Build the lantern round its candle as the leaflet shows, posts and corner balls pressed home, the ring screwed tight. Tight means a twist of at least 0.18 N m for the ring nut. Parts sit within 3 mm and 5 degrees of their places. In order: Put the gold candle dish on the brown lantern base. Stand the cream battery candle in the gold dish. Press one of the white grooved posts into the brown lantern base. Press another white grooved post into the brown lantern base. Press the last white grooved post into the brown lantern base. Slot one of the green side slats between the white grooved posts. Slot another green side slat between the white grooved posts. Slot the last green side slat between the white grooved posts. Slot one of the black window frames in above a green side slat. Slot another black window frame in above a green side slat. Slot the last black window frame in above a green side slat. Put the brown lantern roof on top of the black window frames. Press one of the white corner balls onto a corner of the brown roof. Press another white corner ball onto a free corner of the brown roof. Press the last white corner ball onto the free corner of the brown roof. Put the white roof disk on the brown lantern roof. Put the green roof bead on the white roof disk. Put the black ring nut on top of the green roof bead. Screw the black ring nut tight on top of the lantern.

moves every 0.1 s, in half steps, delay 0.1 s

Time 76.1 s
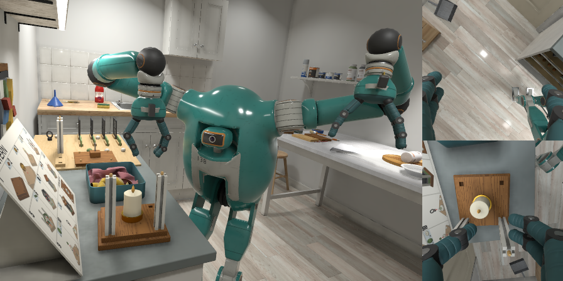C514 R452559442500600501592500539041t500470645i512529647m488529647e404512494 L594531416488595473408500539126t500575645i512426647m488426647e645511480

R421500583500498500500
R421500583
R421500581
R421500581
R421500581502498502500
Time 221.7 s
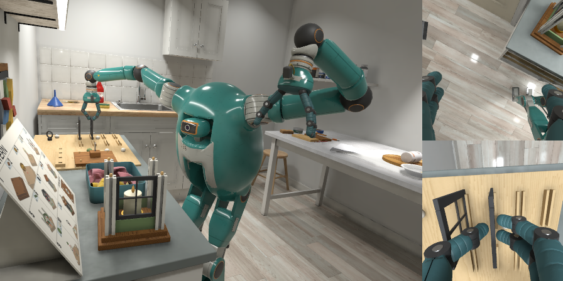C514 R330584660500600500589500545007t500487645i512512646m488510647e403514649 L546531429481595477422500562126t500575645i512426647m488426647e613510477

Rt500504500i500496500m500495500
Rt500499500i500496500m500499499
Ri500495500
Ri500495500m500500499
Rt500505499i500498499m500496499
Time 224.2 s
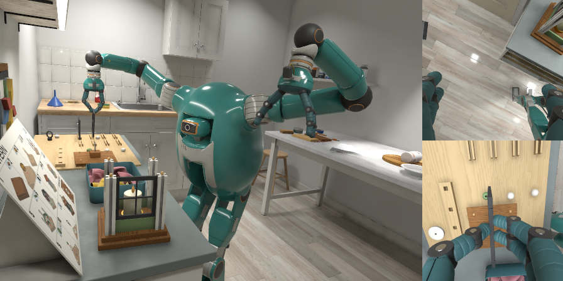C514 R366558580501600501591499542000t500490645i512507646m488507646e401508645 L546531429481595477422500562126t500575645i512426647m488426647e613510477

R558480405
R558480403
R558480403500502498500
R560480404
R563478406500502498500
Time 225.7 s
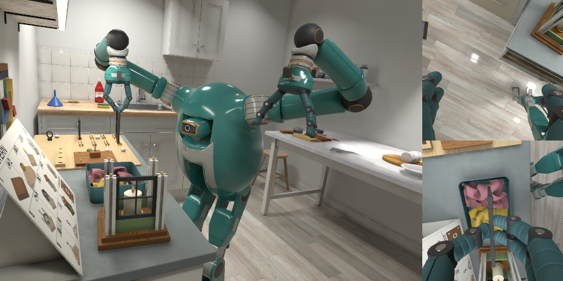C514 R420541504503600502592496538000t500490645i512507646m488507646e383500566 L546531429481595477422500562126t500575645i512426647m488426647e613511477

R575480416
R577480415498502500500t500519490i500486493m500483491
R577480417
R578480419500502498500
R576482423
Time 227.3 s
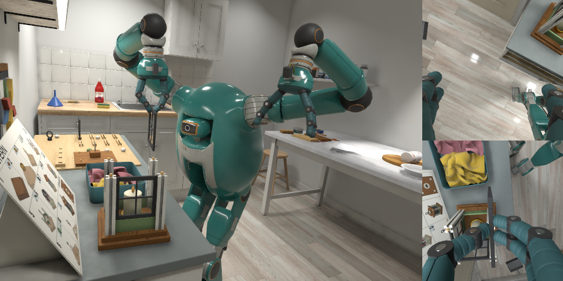C514 R456533466504600501593496536000t500490645i512507646m488507646e417495527 L547531428481595477422500562126t500575645i512426647m488426647e614511476

B510524501
B512528501
B513529502
B512526502
B509519501
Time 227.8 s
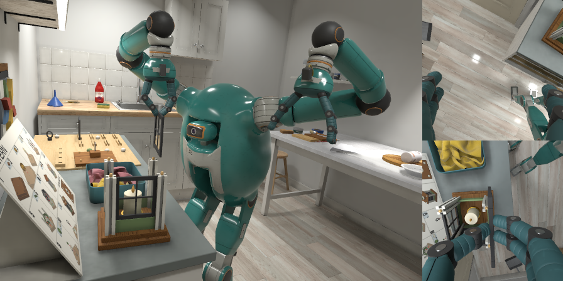C514 R464534451504600502593496536000t500490645i512507646m488507646e424495512 L555531413481595477421500562126t500575645i512426647m488426647e622511462

B505511500
hold
hold
hold
hold
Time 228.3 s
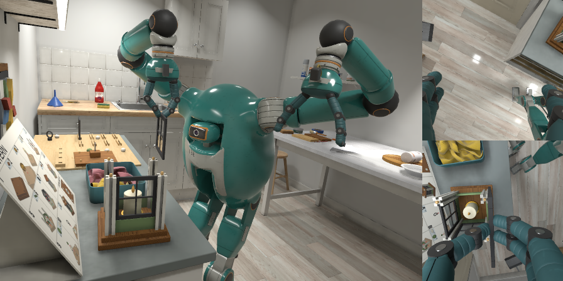C514 R465533449504600501593496536000t500490645i512507646m488507646e426495510 L556531412481595477421500562126t500575645i512426647m488426647e623511460

hold
hold
hold
hold
R501500494
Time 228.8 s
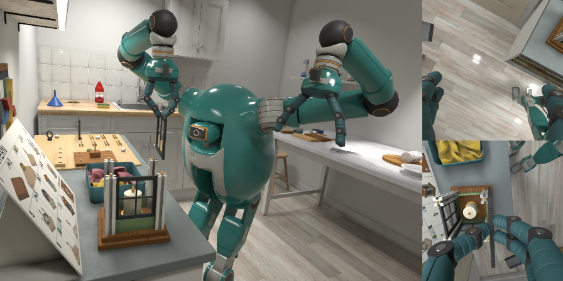C514 R465534449504600501593496536000t500490645i512507646m488507646e426495510 L557531411481595477421500562126t500575645i512426647m488426647e623511460

R501500485
R500500471t500518491m500482490
R500500461
R501506463
R500514469
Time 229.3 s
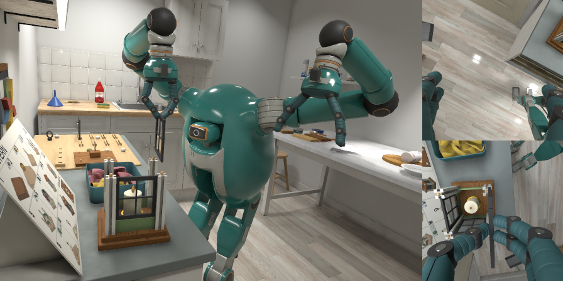C514 R465534441504600502593496536000t500490645i512507646m488506646e432496505 L557531411481595477421500562126t500575645i512426647m488426647e623511460

R498516482
R499514494
hold
R500502500
hold
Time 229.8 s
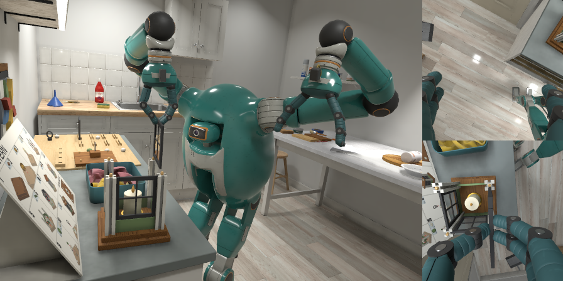C514 R465537439504600501593496536000t500490645i512507646m488506646e433498504 L557531411481595477421500562126t500575645i512426647m488426647e623511460

hold
R500502502496500499500
R501506504491498498500
R499510506489496496500
R500510508489496496500
R499510504
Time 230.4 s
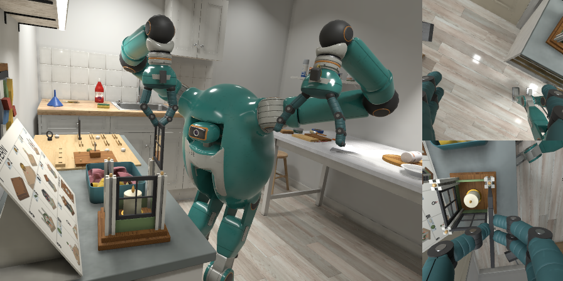C514 R465539440506600494592497539000t500490645i512507646m488506646e427498507 L557531411481595477421500562126t500575645i512426647m488426647e623511460

R500510500
R500510500
R498506502
R498504502
R501504496504500501500
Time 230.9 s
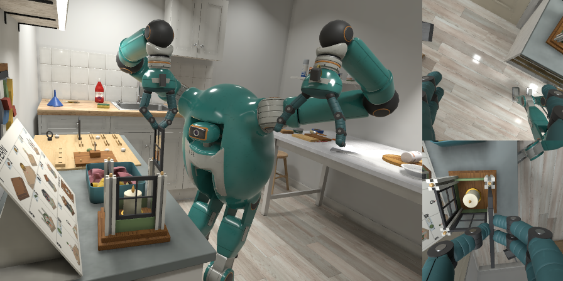C514 R465541440506600493592497539000t500490645i512507646m488506646e425499507 L557531411481595477421500562126t500575645i512426647m488426647e623511460

R502506491509500502500
R505506493507500503500
R503508495
R500506498500500502500
hold
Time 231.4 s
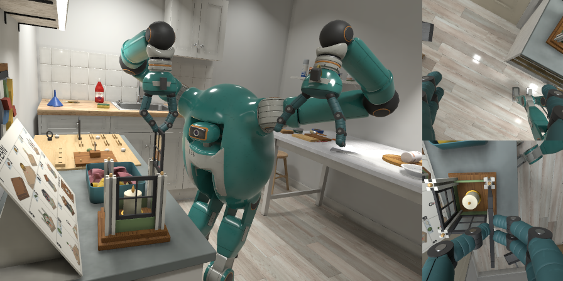C514 R465543439504600498592497539000t500490645i512507646m488506646e429500505 L557531411481595477421500562126t500575645i512426647m488426647e623511460

hold
hold
R500510500
R500524500
R500544500
R500556500
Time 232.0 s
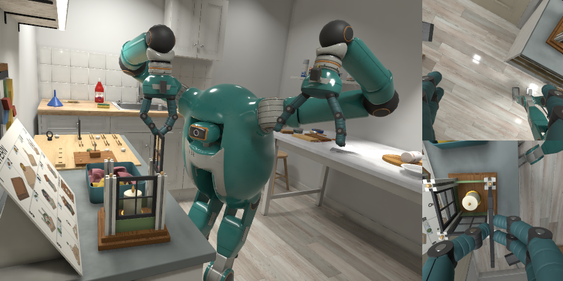C514 R466548439504600498592497539000t500490645i512507646m488506646e428503505 L557531411481595477421500562126t500575645i512426647m488426647e623511460

R500562500
R500562500
R500564500
R500560500
R500546500
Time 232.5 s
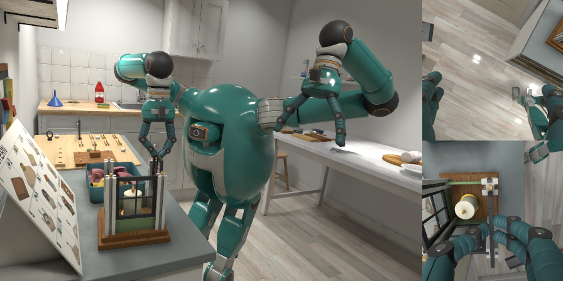C514 R466563439504600498592497539000t500490645i512507646m488506646e424511503 L557531411481595477421500562126t500575645i512426647m488426647e623511460

R500532500
R502516500
hold
hold
R500498500t500514494i500489495m500486493
Rt500505498i500496498m500495498
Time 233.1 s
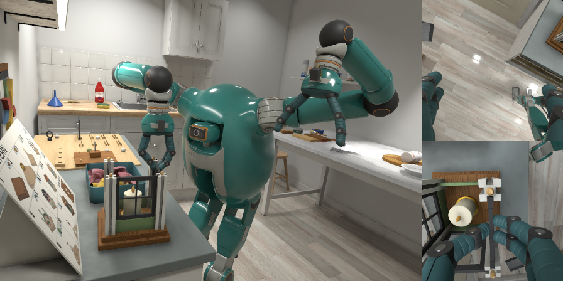C514 R466569439504600498592497539000t500490645i512507646m488506646e423513503 L557531411481595477421500562126t500575645i512426647m488426647e623511460

R500496500t500499500i500501500m500501500
R500494500t500498500i500502500m500502500
R500486500t500497500i500503500m500503500
R498476500t500496500i500504500m500504500
R492462510t500492500i500509500m500509500
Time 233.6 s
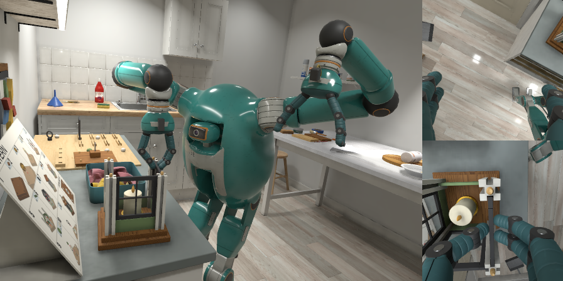C514 R466567439504600498592497539006t500486645i512510646m488509646e424511503 L557531411481595477421500562126t500575645i512426647m488426647e623511460

R480454524t500495500m500509500
R462466553
R444482577t500499500
R434496589502498500500
R431504592i500501500
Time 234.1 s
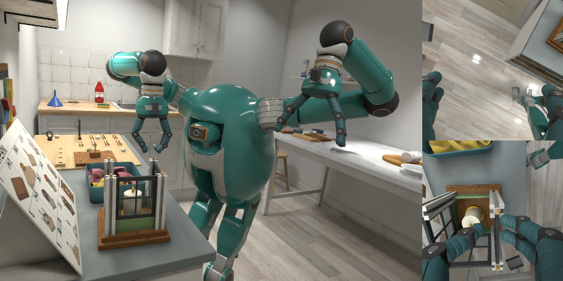C514 R456559452504600497592497539021t500480645i512518646m488518646e409507517 L557531411481595477421500562126t500575645i512426647m488426647e623511460

R431508592
R429508594
R432508595502498502500
R432510595
R429510594
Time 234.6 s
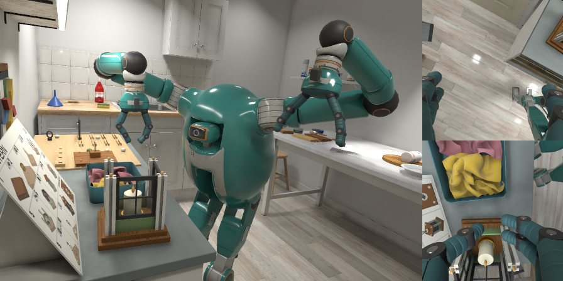C514 R437561478503600498591498540022t500480645i512519646m488519646e391508543 L557531411481595477421500562126t500575645i512426647m488426647e623511460

R427510594e468502615
R429510594502498502500
R432510595
R431510593
R431510593
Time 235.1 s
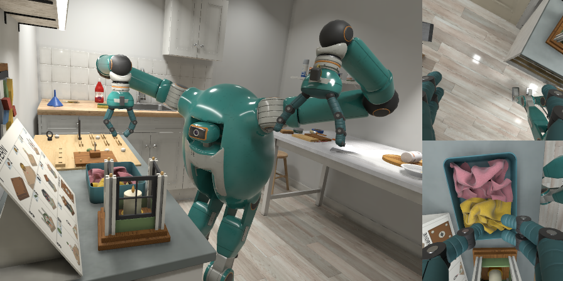C514 R418564504503600498591498541022t500480645i512519646m488519646e386510576 L557531411481595477421500562126t500575645i512426647m488426647e623511460

R431510593
R430510596500498502500
R429510594
R431510593
R431510593
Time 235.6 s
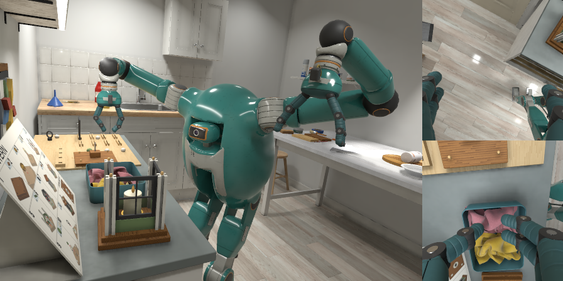C514 R399566530502600498591499542022t500480645i512519646m488519646e396510608 L557531411481595477421500562126t500575645i512426647m488426647e623511460

R431510593502498502500
R431510593e552496567
R431510593e548500556
R431510593
R430510596500498502500
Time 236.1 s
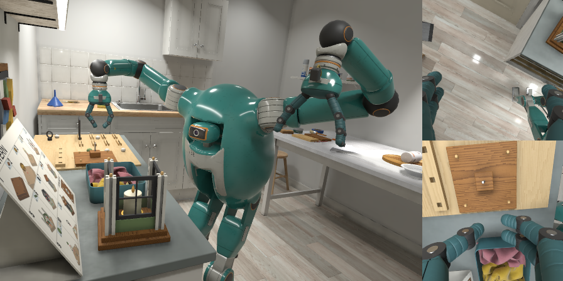C514 R378569558502600499590499543022t500480645i512519646m488519646e410508626 L557531411481595477421500562126t500575645i512426647m488426647e623511460

R428510596
R427510594e524500520
R429510594502498502500e515504515
R431510593e508502509
R431508593e503500504
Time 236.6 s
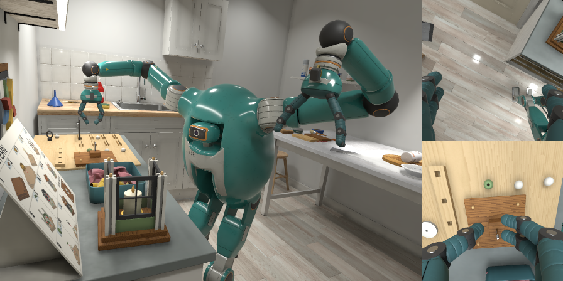C514 R360572582502600499590499544022t500480645i512519646m488519646e416508631 L557531411481595477421500562126t500575645i512426647m488426647e623511460

R431510593e495504497
R431510592500498502500e488506492
R429510592
R428508590
R433508585503500504500
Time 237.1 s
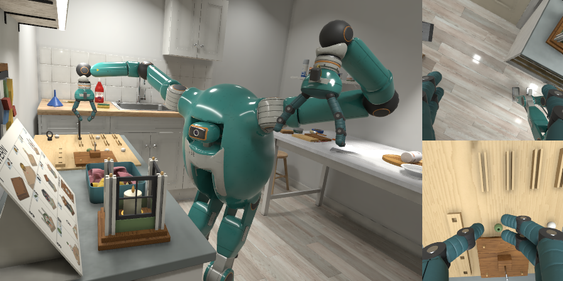C514 R341574608502600499589499545022t500480645i512519646m488519646e411509628 L557531411481595477421500562126t500575645i512426647m488426647e623511460

R441508573
R454506556
R469506537500498502500
R482504522
hold
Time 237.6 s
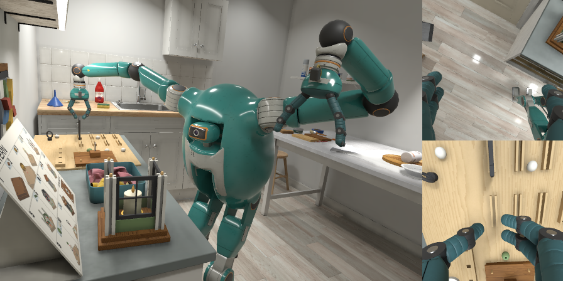C514 R329576624500600499589500545022t500480645i512519646m488519646e403512620 L557531411481595477421500562126t500575645i512426647m488426647e623511460

R498500502
hold
hold
hold
B498496500
B495489500
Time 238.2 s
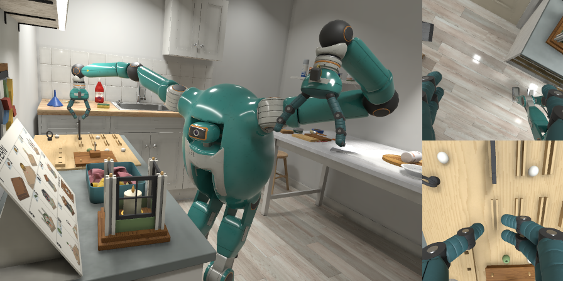C514 R328576625500600500589500546022t500480645i512519646m488519646e403512621 L557531411481595477421500562126t500575645i512426647m488426647e623511460

B491481500
B488475499
B486471499
B486469499
B486468499
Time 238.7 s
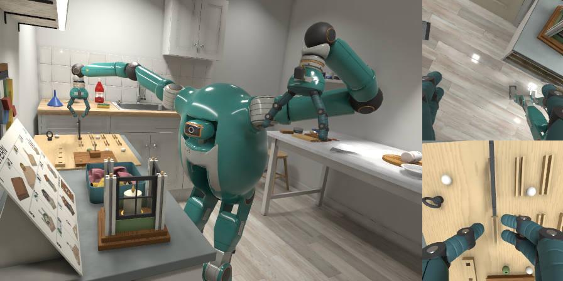C514 R322576639500600500589500545022t500480645i512519646m488519646e396512634 L549531425481595477422500562126t500575645i512426647m488426647e616511473

B486470499
B487474500
B490479500
B494486500
B497494500
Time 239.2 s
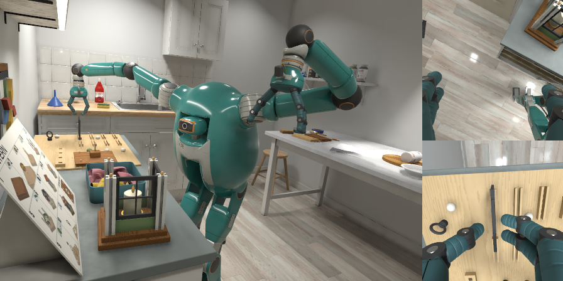C514 R315577653500600499589500545022t500480645i512519646m488519646e390512648 L542531438481595477422500562126t500575645i512426647m488426647e609511486

hold
hold
hold
hold
hold
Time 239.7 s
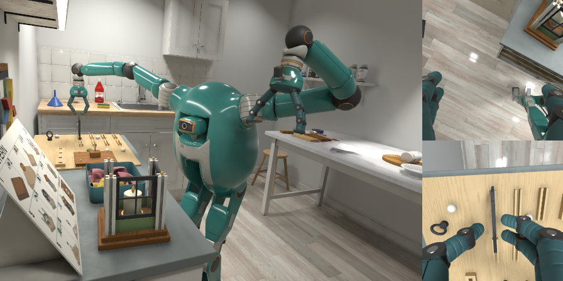C514 R315576652500600500589500545022t500480645i512519646m488519646e390512648 L543531438481595477422500562126t500575645i512426647m488426647e609511486

hold
hold
R502498500
R502498502
R502502502
R500508502
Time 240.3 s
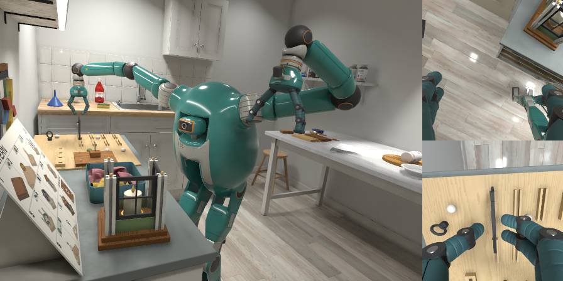C514 R316576652500600500589500545022t500480645i512519646m488519646e390512648 L543531438481595477422500562126t500575645i512426647m488426647e609511486

hold
R500502500
hold
hold
R500506500
